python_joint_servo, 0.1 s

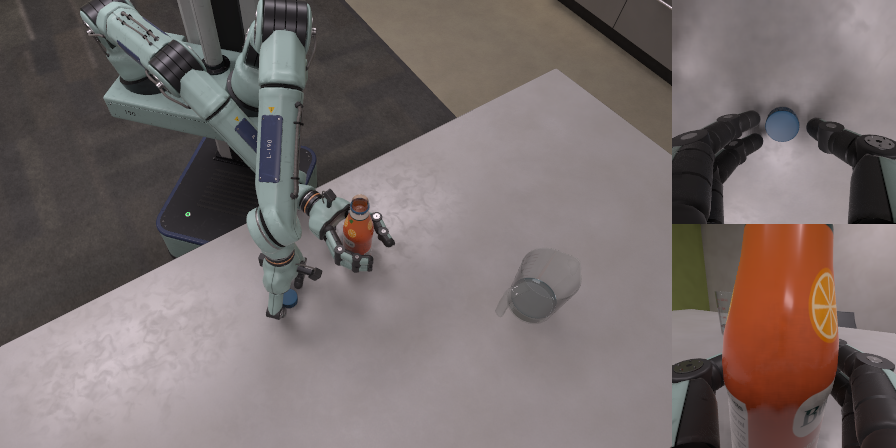R joints -55 89 7 67 160 56 -119, 484 609 81, 45 89 0, 89 -45 1, 50, tips 0 -39 177, 15 33 178, -15 33 178. L joints 8 36 -14 87 -29 60 153, 617 443 27, 1 0 -100, 100 1 1, 53, tips 0 38 176, 15 -37 178, -15 -37 178. Torso joints 381. Camera 1088 688 1085, -54 -15 -83, -27 96 0
right.servo_j([-0.964, 1.554, 0.115, 1.172, 2.790, 0.972, -2.082])
right.gripper.move(0.050)
right.move_thumb(0.000, -0.039, 0.177)
right.move_index(0.015, 0.033, 0.178)
right.move_middle(-0.015, 0.033, 0.178)
left.servo_j([0.142, 0.630, -0.251, 1.523, -0.514, 1.043, 2.670])
left.gripper.move(0.053)
left.move_thumb(0.000, 0.038, 0.176)
left.move_index(0.015, -0.037, 0.178)
left.move_middle(-0.015, -0.037, 0.178)
torso.move(0.381)

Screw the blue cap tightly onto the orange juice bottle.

right.gripper.move(0.041)
right.move_thumb(0.000, -0.034, 0.177)
right.move_index(0.015, 0.028, 0.178)
right.move_middle(-0.015, 0.028, 0.178)
left.servo_j([0.143, 0.631, -0.252, 1.528, -0.512, 1.035, 2.673])
left.gripper.move(0.054)
left.move_thumb(0.000, 0.039, 0.176)
left.move_index(0.015, -0.038, 0.178)
left.move_middle(-0.015, -0.038, 0.178)
